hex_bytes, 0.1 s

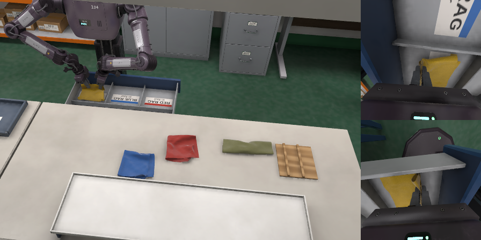R -541 1415 1649, 28 96 4, 10 -7 99, 5. L -462 1415 1642, -28 96 9, -10 6 -99, 5. Base. Camera 2130, 2 72 69, 100 -3 0

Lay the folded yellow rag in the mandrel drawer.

80180E802800800800FFF8007F7801800800800FFF800800800
